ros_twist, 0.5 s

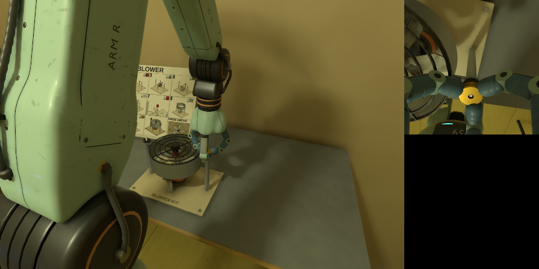R 361 -2 139, -1 1 -100, -33 -94 0, 18, tips 0 -18 130, 15 7 130, -12 10 130. Base. Camera -113 -190 526, 78 34 -53, 39 -92 0

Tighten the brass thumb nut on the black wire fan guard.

twist: {linear: {x: 0.001, y: -0.001, z: 0.000}, angular: {x: -0.01, y: 0.00, z: -1.21}}
gripper: {position: 0.003}
thumb: {thumb_x: 0.000, thumb_y: 0.000, thumb_z: 0.000}
index: {index_x: -0.002, index_y: 0.004, index_z: 0.000}
middle: {middle_x: -0.005, middle_y: -0.003, middle_z: 0.002}
cmd_vel: {linear: {x: 0.000, y: 0.000}, angular: {z: 0.000}}
